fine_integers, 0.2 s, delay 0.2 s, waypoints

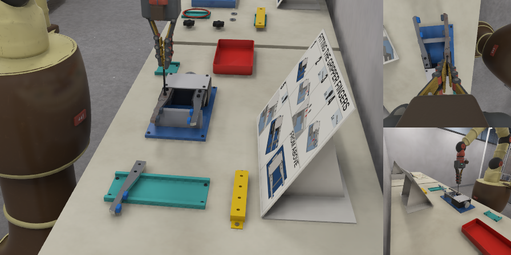R 460 40 174, -2 8 -100, -98 -19 1, 4. Base. Camera 984 -1097 691, -32 80 -50, 93 36 -1
46013,4028,17361,-23898,19657,1002,393,0,0,0

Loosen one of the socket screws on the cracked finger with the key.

46052,3980,17048,-25065,18220,1094,0,42,-64,0
